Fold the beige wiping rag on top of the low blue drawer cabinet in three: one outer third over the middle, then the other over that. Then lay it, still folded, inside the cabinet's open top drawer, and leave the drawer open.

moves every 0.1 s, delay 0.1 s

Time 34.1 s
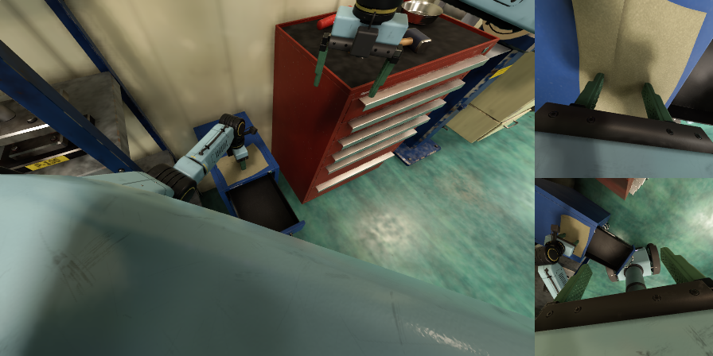C560 R544563350499600500594501467110e590518292 L470665371499600501543501410062e443595303

L511505481498501499500
L512505478
L510505480
L507505485
L504505490
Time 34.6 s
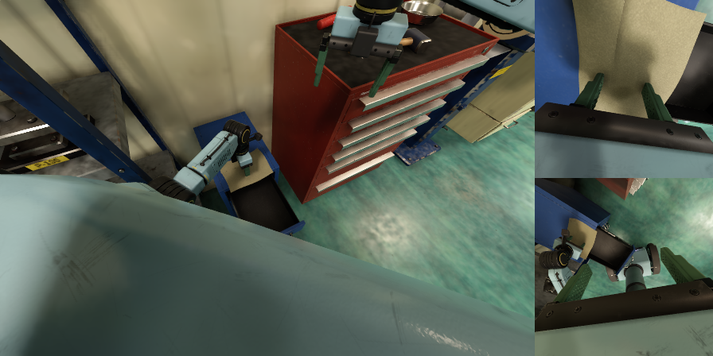C560 R544563350499600500594501467110e590518292 L475665364500600501542502409062e443599297

hold
hold
hold
hold
hold
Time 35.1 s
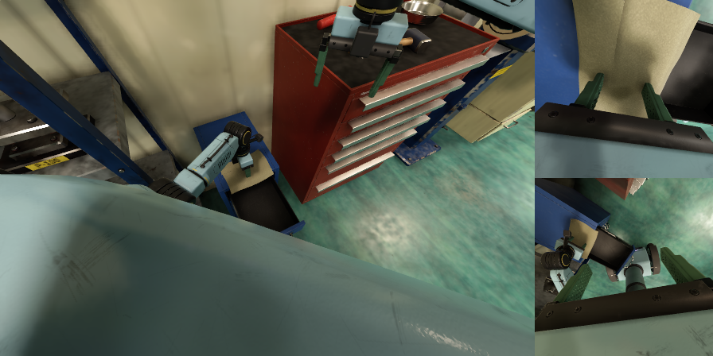C560 R544563350499600500594501467110e590518292 L476665363500600501542501409062e443599296

hold
hold
L502497494
L503489492499500500500
L504483492504500501500
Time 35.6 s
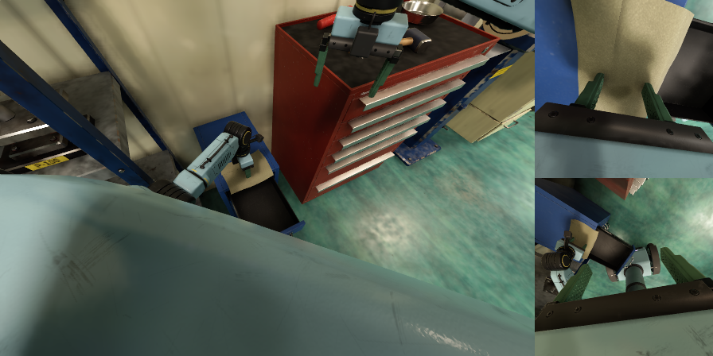C560 R544563350499600500594501467110e590518292 L476663361499600501542501409061e442600294

L505482490508500504497
L505490489511500506500
L505499491514500507500
L505503491516499508500
L505502491516499508496
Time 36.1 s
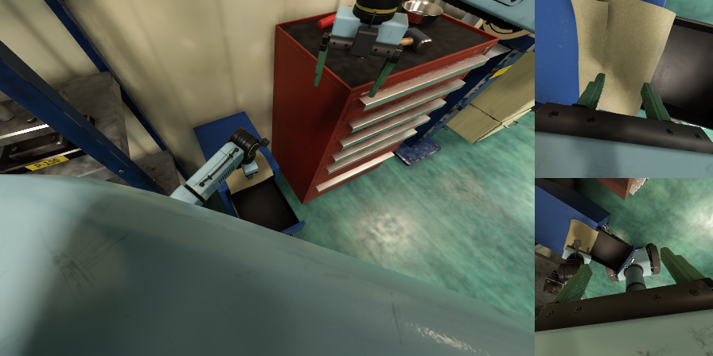C560 R544563350499600500594501467110e590518292 L479659356490597521541523412058e439604286

L505501491516500508500
L505501490516500508500
L505501490516499508500
L506501491517499508495
L505501491516500508500
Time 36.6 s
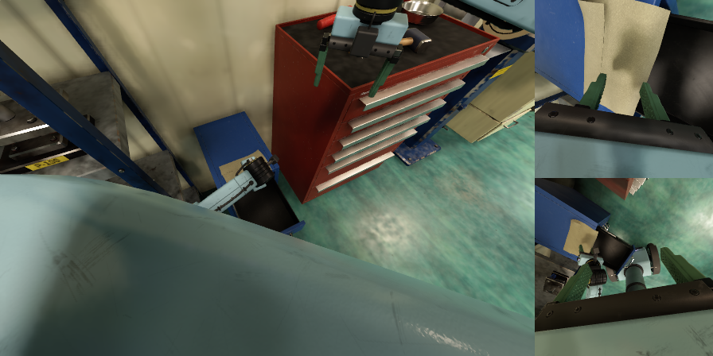C560 R544563350499600500594501467110e590518292 L482659350474582552536558427049e439607274

L505501490516500508500
L505500489516500508500
L506500490516500508497
L504503492514499507500
L503506495512499506500
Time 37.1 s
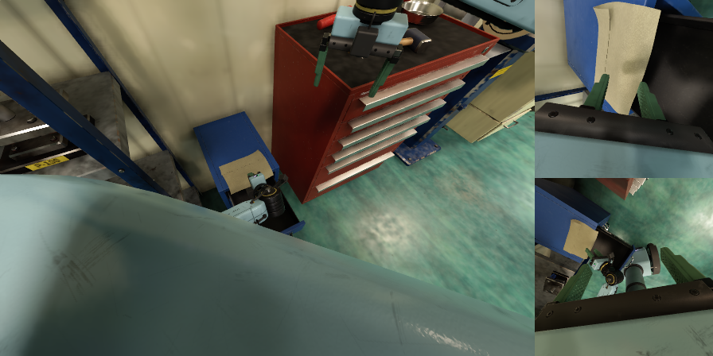C560 R544563350499600500594501467110e590518292 L485660345465561571526580445046e442608269

L501512499511500506500
L498518503510500505500
L494517511507500503500
L491511518504500502500
L492501517502500501500
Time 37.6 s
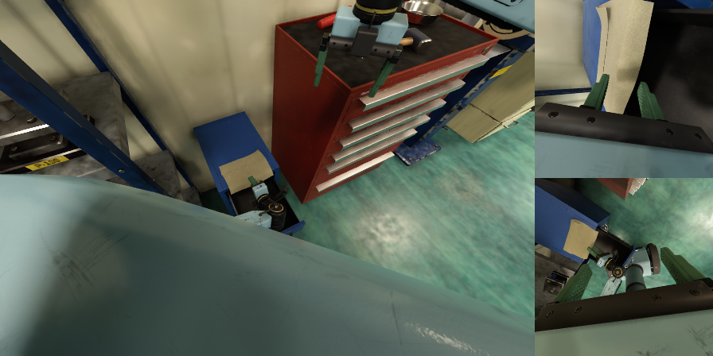C560 R544563350499600500594501467110e590518292 L484667348460543581519590461046e448608270

L494492512
L496487506
L498487502
L500492500
L500497500
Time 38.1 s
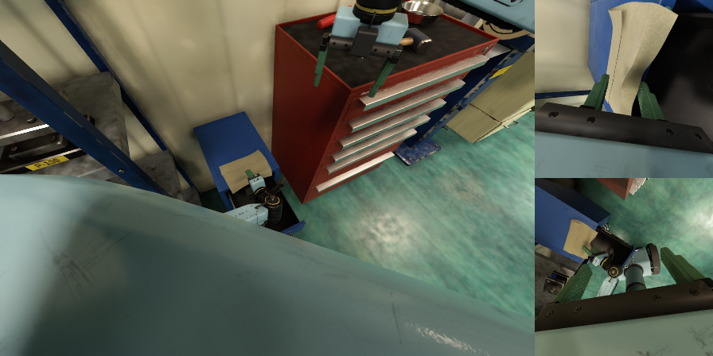C560 R544563350499600500594501467110e590518292 L481662352460543581519590462046e446608273

hold
hold
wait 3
L502501498500500500476
L503503495500499500460
L503503494500499500460
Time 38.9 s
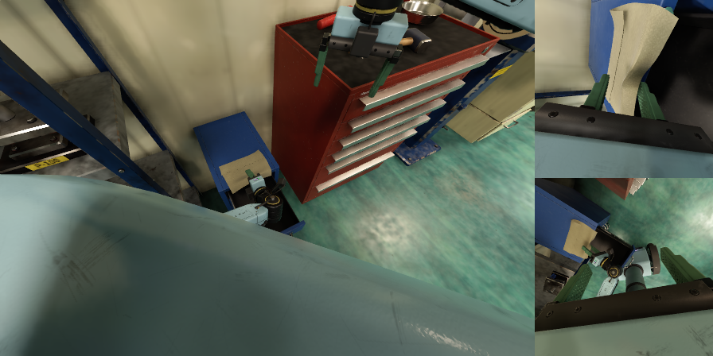C560 R544563350499600500594501467110e590518292 L482662352459542581519591462032e446608272

L503503495500499500500
hold
hold
hold
L500500500497500499500
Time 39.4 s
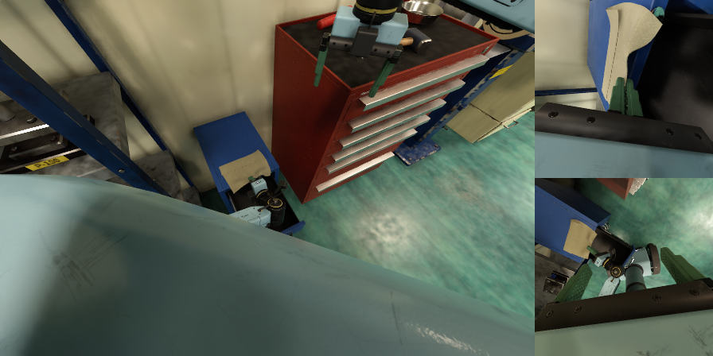C560 R544563350499600500594501467110e590518292 L483663350458542581519591462002e448608272

L500499500495500497500
L499499501493500496500
L498499502490500495500
L499498502487500493500
L499497502485499492500
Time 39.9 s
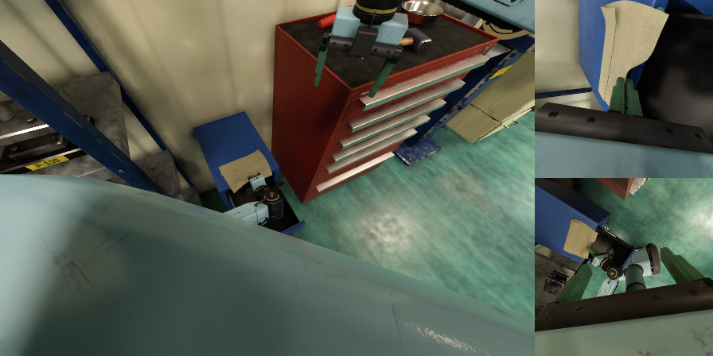C560 R544563350499600500594501467110e590518292 L482662351462556574526583450002e444608271

L499497502485500492500
L499497502485500492500
L499497502485500492500
L500496502484500492500
L499496501484500492500
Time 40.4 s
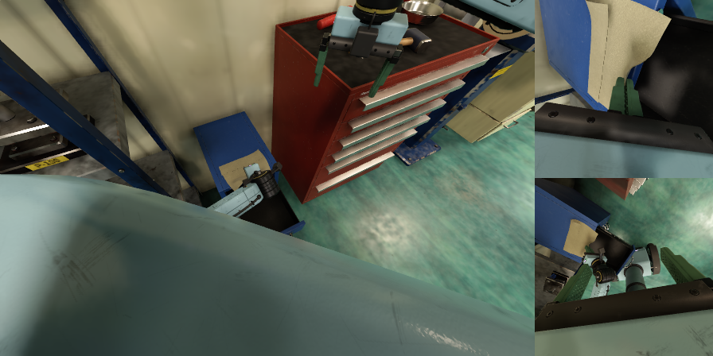C560 R544563350499600500594501467110e590518292 L482661352471577556536563431002e442608273

L499496501485500492500
L500496502485500491500
L500496502484500492500
L499497502484500492500
L499498502484500492500
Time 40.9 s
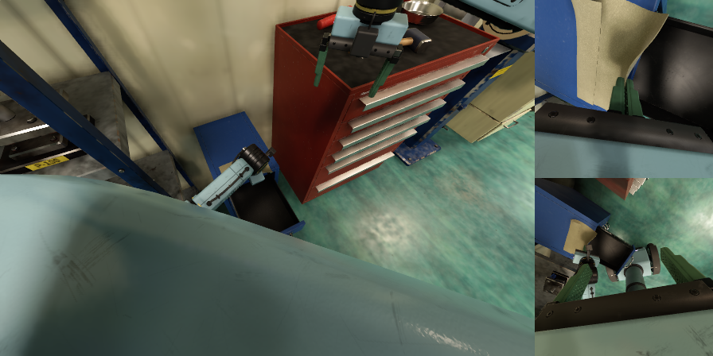C560 R544563350499600500594501467110e590518292 L482659352484594530543534416002e442606279

L499498503485500492500
L499498502485500492500
L499498502484500492500
L499498503484500492500
L499497503485500492500
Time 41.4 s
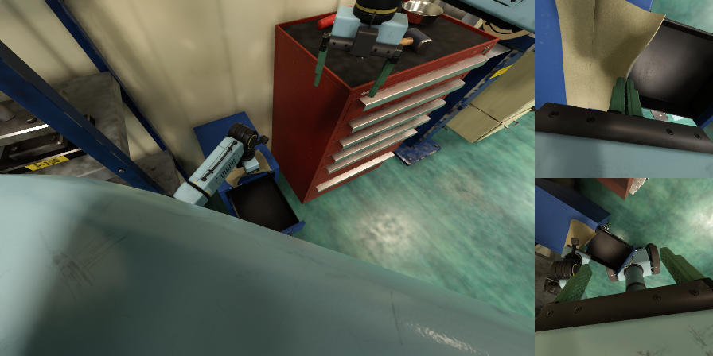C560 R544563350499600500594501467110e590518292 L481658353499600501546501411002e444603289

L499496502485500492500
L499496502485500492500
L498496503486500492500
L497497505488500494500
L496498508491500495500
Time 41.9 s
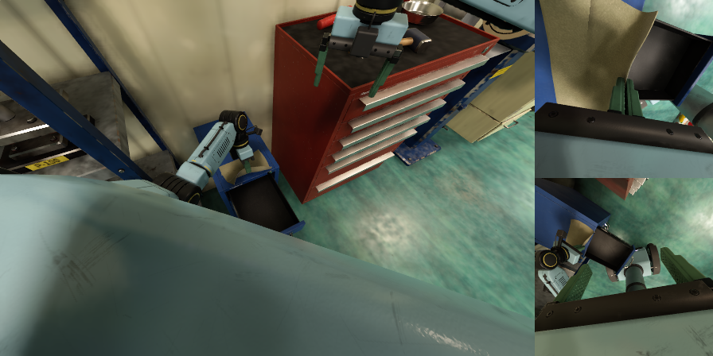C560 R544563350499600500594501467110e590518292 L480656355515595472544469416002e447597300

L495498511492500496500
L492499515493500496500
L491500518496500498500
L490502518
L491504516503500502500
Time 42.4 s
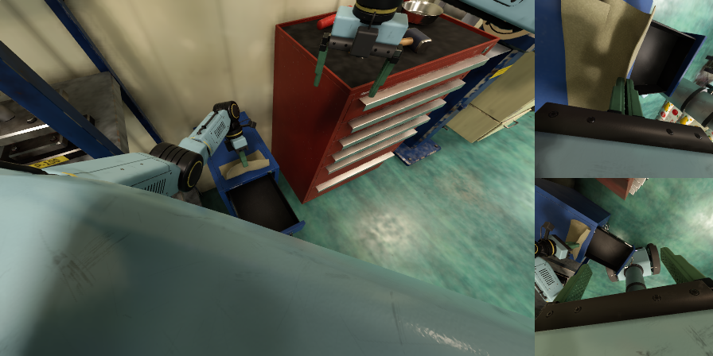C560 R544563350499600500594501467110e590518292 L477655362522588459541453421002e449585314

L493505513506500503500
L494507510507500504500
L495508509506500504500
L497508507505500503500
L498507505505500502500
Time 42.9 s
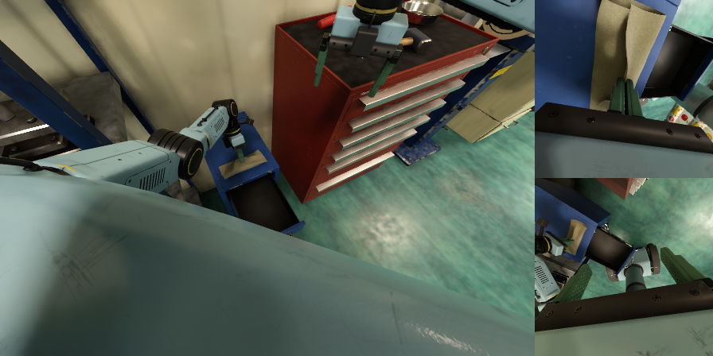C560 R544563350499600500594501467110e590518292 L473658369517593467543463418002e450581318

L499505502
hold
hold
hold
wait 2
L499501500500498500500
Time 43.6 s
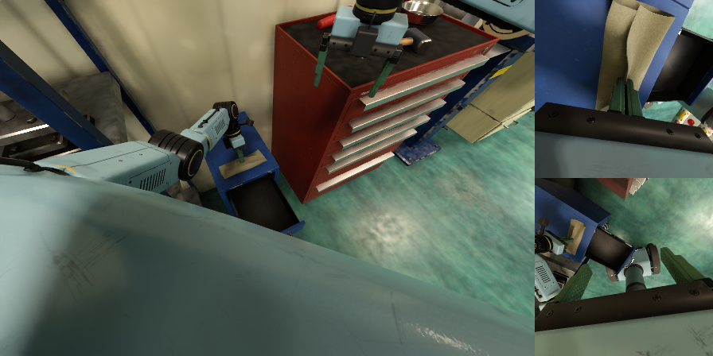C560 R544563350499600500594501467110e590518292 L472660370515594471543467416002e450582318

L499501501500497500500
L498500502500496500500
L498500503500496500500
L498500502500496500500
L499500502500496500500
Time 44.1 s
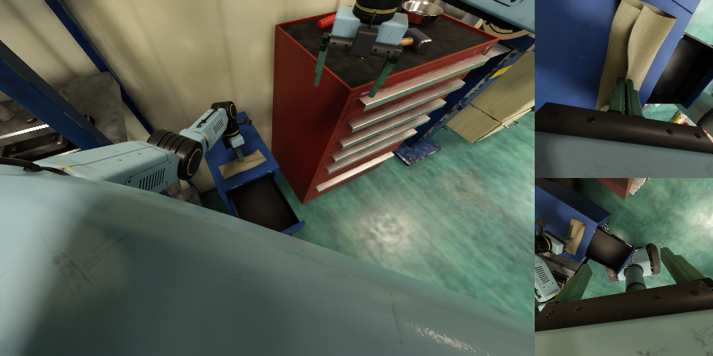C560 R544563350499600500594501467110e590518292 L471661371517594472549467419002e449582318

L498500502500496500500
L498500502500496500500
L498500502500496500500
L498500502500496500500
L498500502500496501500
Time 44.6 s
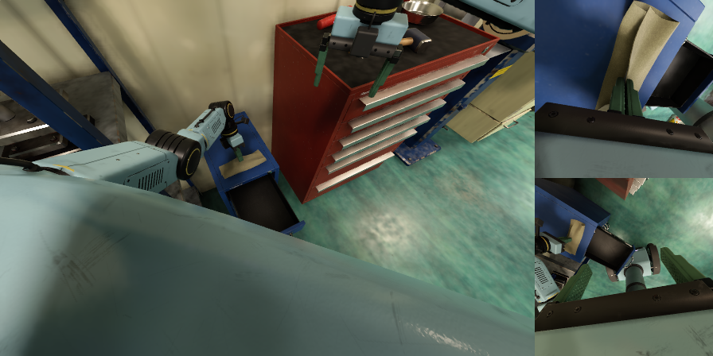C560 R544563350499600500594501467110e590518292 L470661372520594473555467423002e448582318

L498500502500496501500
L499500502500496500500
L499500502500496500500
hold
L499500500
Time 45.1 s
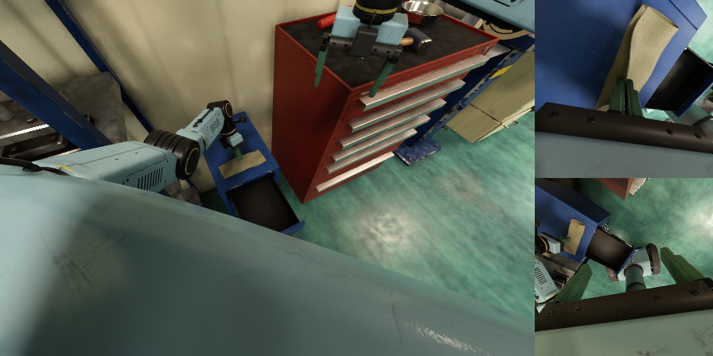C560 R544563350499600500594501467110e590518292 L470661373521594475560467427002e448582318

hold
hold
L499501503500500500515
L497500506500500500530
L497497507501500501500
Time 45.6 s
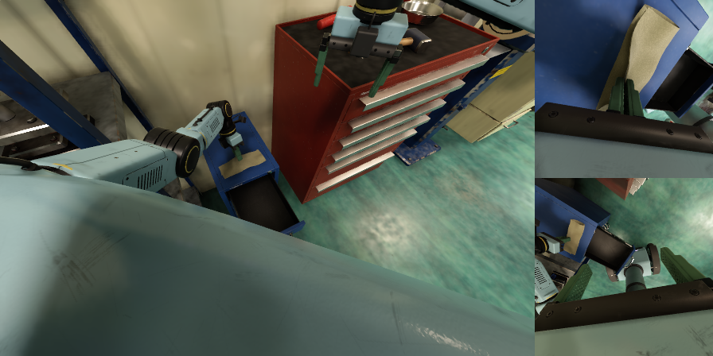C560 R544563350499600500594501467110e590518292 L469661374521594475560467427011e448581319

L497496506502499502521
L498493504504499503500
L499490501506499505511
L500487499507497507500
L501485499508494507506
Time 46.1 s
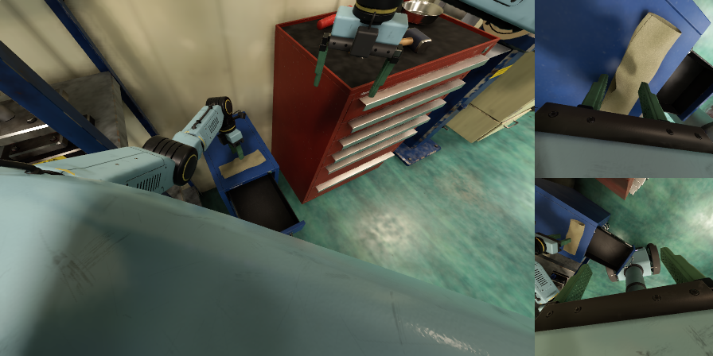C560 R544563350499600500594501467110e590518292 L468657376515597482563477426050e446584316

L502488498506489506500
L502494497503485504504
L503498498501484503500
L502499498500484502505
L502499498500483502500
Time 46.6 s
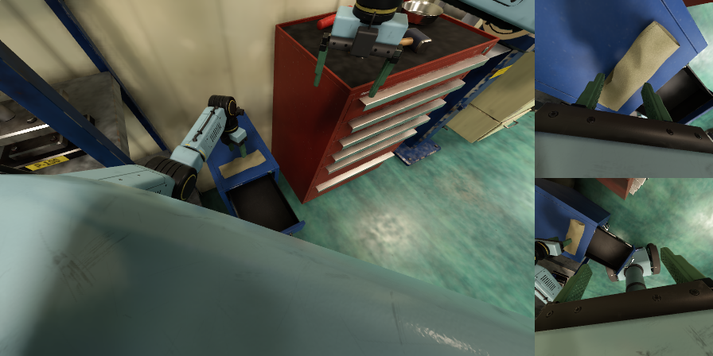C560 R544563350499600500594501467110e590518292 L469652375509599493581489442065e445592307

L502500497500483502504
L503499497500483502500
L502499498500483502505
L502499498500483502500
L502500497500483501504
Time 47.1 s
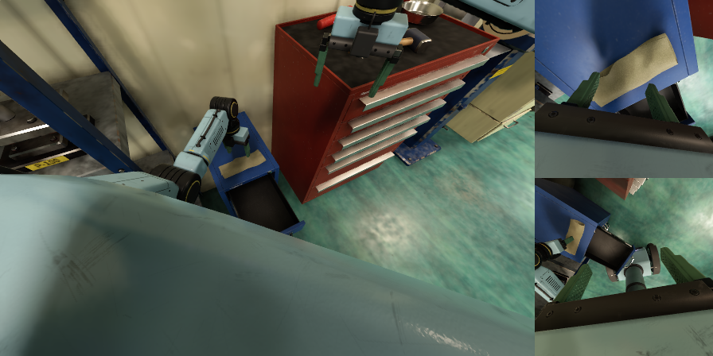C560 R544563350499600500594501467110e590518292 L470652373507600496596492472074e447594304

L502499498500484502500
L502499498500484502505
L502499497500483502500
L501499497500483502504
L502499498500484502500
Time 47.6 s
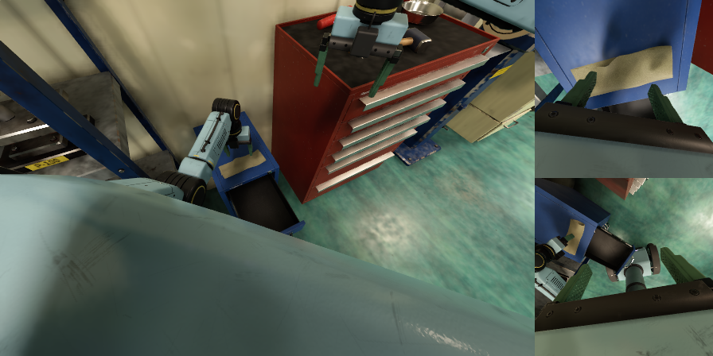C560 R544563350499600500594501467110e590518292 L471651372505600498600495504087e450596301

L503499498500484502504
L502499498500484502500
L502499497500484502503
L501500497500486502500
L501500498500489501500
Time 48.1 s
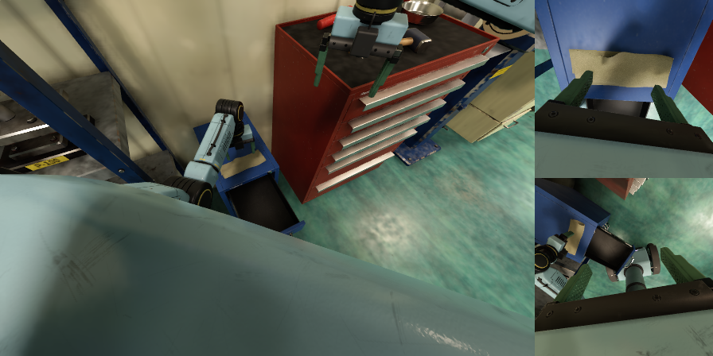C560 R544563350499600500594501467110e590518292 L472651371501600500594499534094e454597298

L501499499500492501500
L501499500500495501500
L500500500
hold
hold
hold
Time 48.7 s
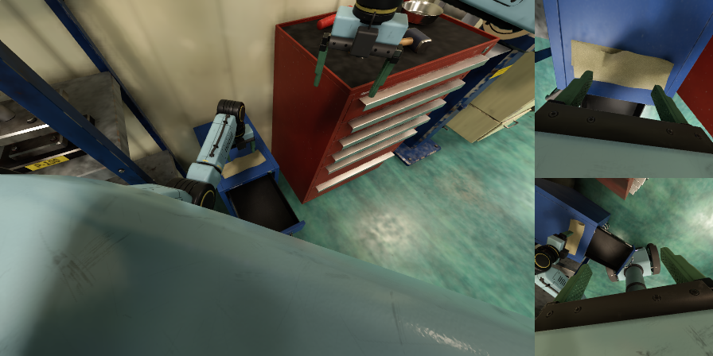C560 R544563350499600500594501467110e590518292 L473650370500600500590500544094e456598297

L500508498500499500500
L501516497
L502521496500499500500
L501523496
L501519496500499500500
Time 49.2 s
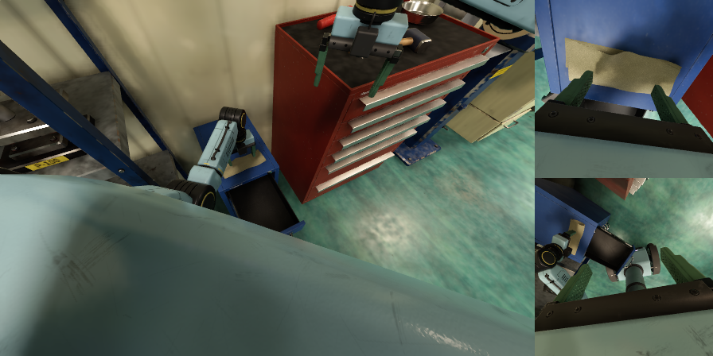C560 R544563350499600500594501467110e590518292 L473658369500600500589500545094e456598296

L501513498
L501510500
L500509500
L500507500501501500500
L500504500501503500500
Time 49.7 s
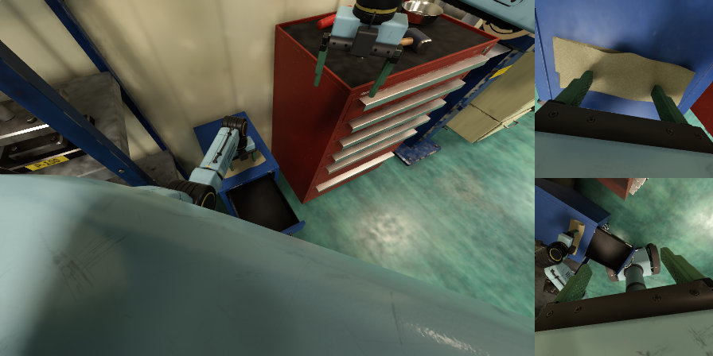C560 R544563350499600500594501467110e590518292 L473665368500600500589500546094e456598296

L500502500500507500500
L499502499500511499500
L499502499500514499500
L499502499500516500500
L500502499500518499500
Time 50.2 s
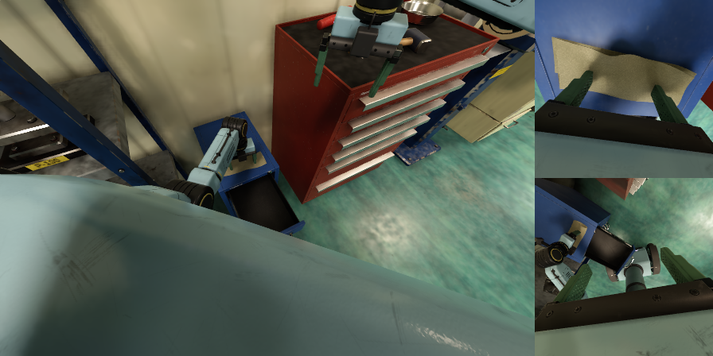C560 R544563350499600500594501467110e590518292 L473665368499600500597501526094e454598297

L500502499500518499500
L499502498500518499500
L499502498501518499500
L500502499500519499500
L500502499500519499500
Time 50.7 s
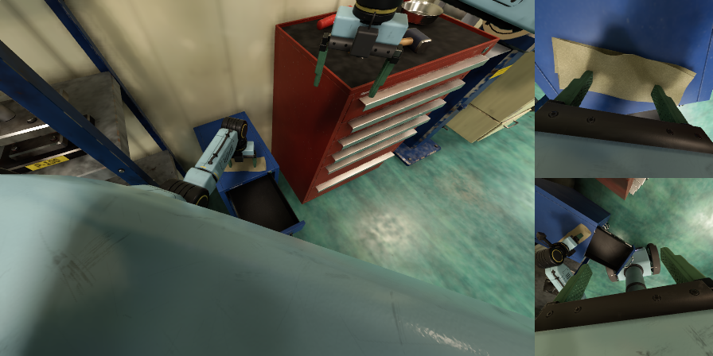C560 R544563350499600500594501467110e590518292 L473665367500600500600500496094e452599296

L499502498500518499500
L499502498500518499500
L500502498500518499500
L500502498500519499500
L500502498500519499500
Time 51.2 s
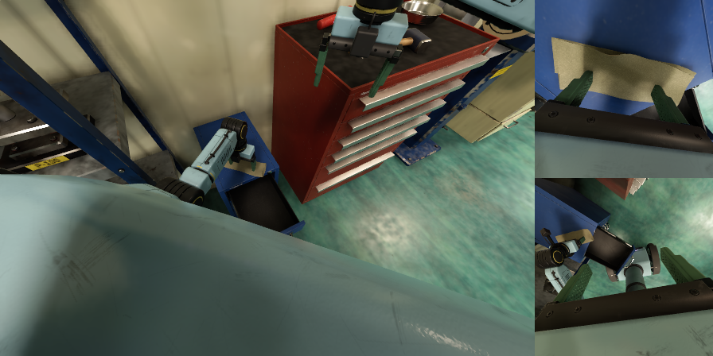C560 R544563350499600500594501467110e590518292 L473665367500600500593500463094e448599297

L500502498500518499500
L500502498499518499500
L499502499499519499500
L500502499500519500500
L500502498500518500500
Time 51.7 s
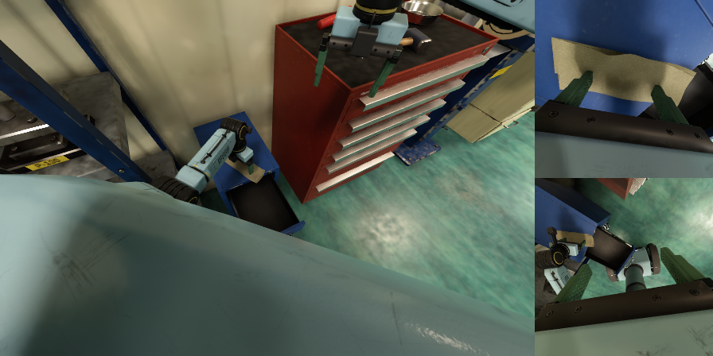C560 R544563350499600500594501467110e590518292 L472665366500600500575500434094e445598298

L500502497499518499500
L499502498499517499500
L500502498499515499500
L500502498499513500500
L500502498499510500500
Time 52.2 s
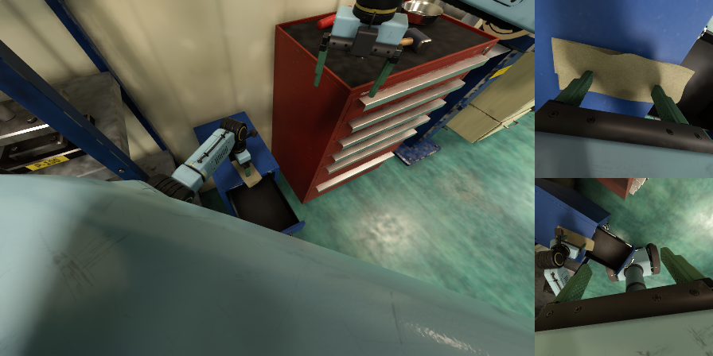C560 R544563350499600500594501467110e590518292 L472665366500600500552500414094e442598298

L500502499499507499500
hold
hold
L501494496
L503486494500500500497
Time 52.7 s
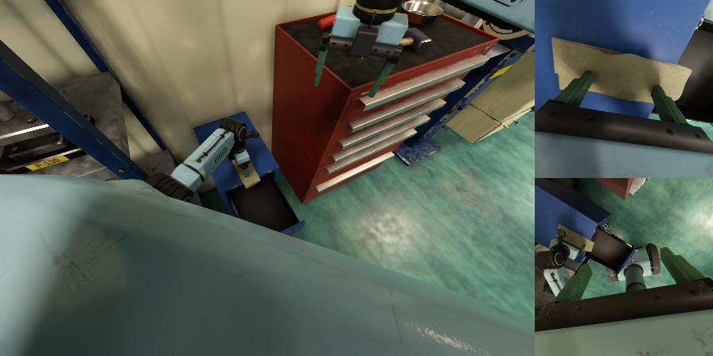C560 R544563350499600500594501467110e590518292 L472664365500600500544500410094e441598298

L505481492504500502500
L506482489508500505495
L507491487512500507500
L507499487515500508494
L508503487516500508500
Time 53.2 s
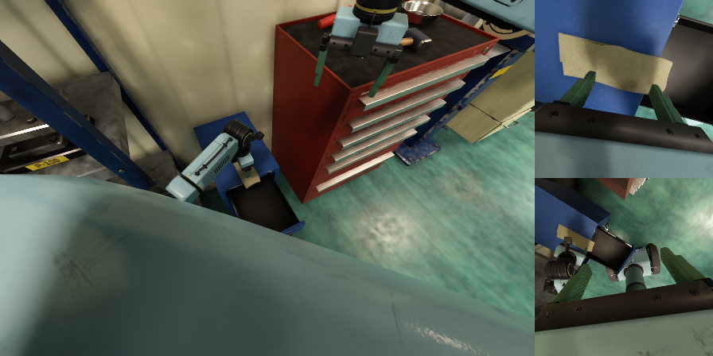C560 R544563350499600500594501467110e590518292 L476657359491598518544520412080e437603289

L508503487516500508495
L508502487516500508500
L509501488516500508494
L509501487516500508500
L509501487516500508494
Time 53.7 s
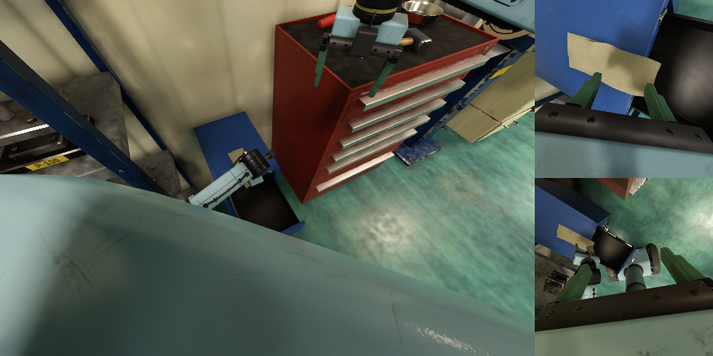C560 R544563350499600500594501467110e590518292 L480658353478587544539549422069e437606279

L508502487516500508500
L508501487516500508494
L508501486516500509500
L508501487515500509500
L507502491514500507500
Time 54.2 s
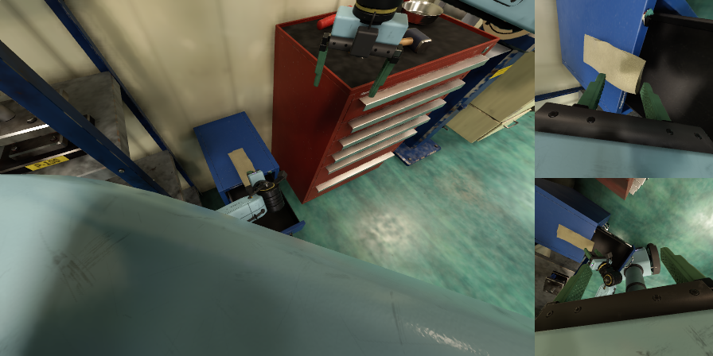C560 R544563350499600500594501467110e590518292 L485659345466565568529576441057e441608271

L504505494513500506500
L500510499511500506500
L497514505509500505497
L493512514507500503500
L490506520504500502500
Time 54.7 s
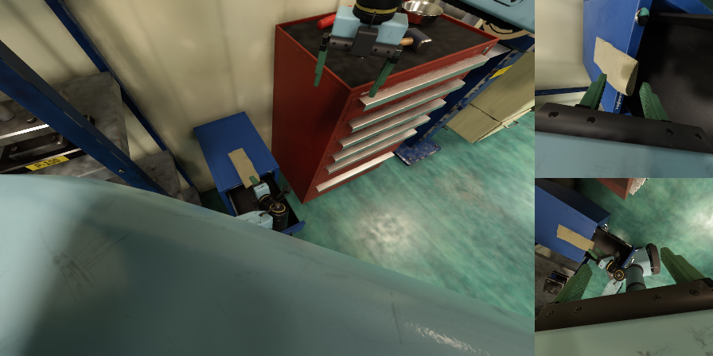C560 R544563350499600500594501467110e590518292 L485664345460545580520589460054e446608270

L490502519
L493500515
L496500508
hold
hold
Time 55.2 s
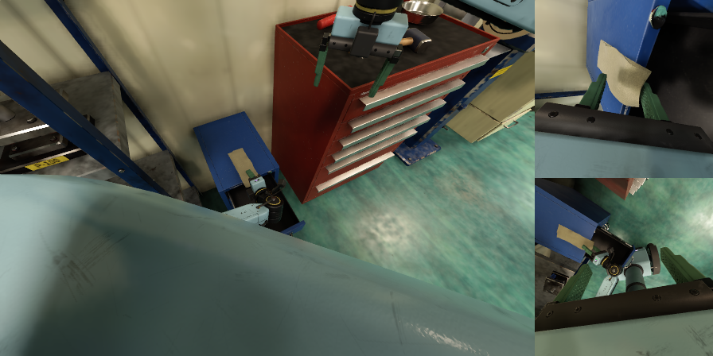C560 R544563350499600500594501467110e590518292 L482664353459543581519590462054e447607274

hold
hold
hold
L501499497500500500471
L503499495500500500460
L503499494500500500460
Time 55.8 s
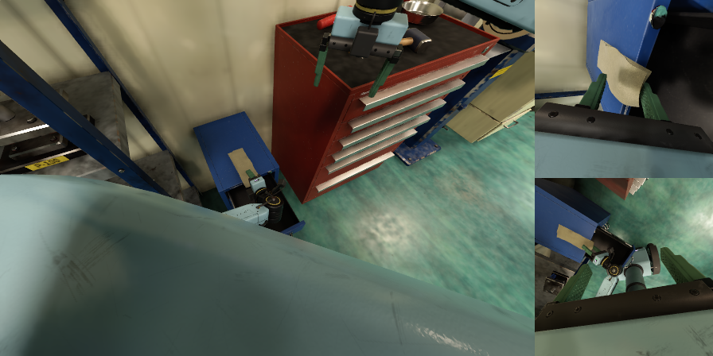C560 R544563350499600500594501467110e590518292 L482664352459543581519590461053e447607274

L503499495500500500462
L502499497
hold
L498501500500500500500
hold
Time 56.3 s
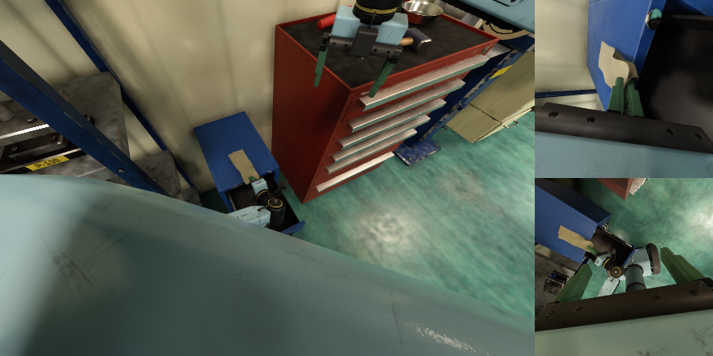C560 R544563350499600500594501467110e590518292 L483663350460543581519590462004e447608273

hold
hold
L503500493
L507498485
L512495477
